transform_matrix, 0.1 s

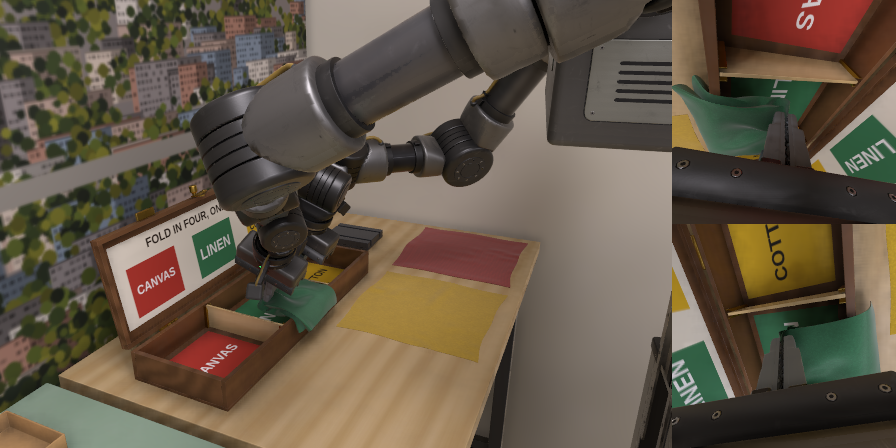R 549 -154 83, 40 -17 -90, -90 10 -41, 3. L 560 -64 81, 35 -42 -84, 92 -4 40, 2. Base. Camera 152 756 553, 30 -89 -35, -95 -32 -1
right matrix: -0.162 -0.904 0.395 0.549 -0.980 0.101 -0.170 -0.154 0.114 -0.415 -0.903 0.083; gripper: 0.003
left matrix: 0.200 0.916 0.347 0.560 0.908 -0.041 -0.417 -0.064 -0.368 0.399 -0.840 0.081; gripper: 0.002
base: 0.000 0.000 0.000

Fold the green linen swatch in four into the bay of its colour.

right matrix: -0.164 -0.895 0.415 0.574 -0.978 0.094 -0.184 -0.157 0.126 -0.436 -0.891 0.060; gripper: 0.006
left matrix: 0.219 0.904 0.366 0.586 0.893 -0.035 -0.448 -0.067 -0.393 0.426 -0.815 0.059; gripper: 0.000
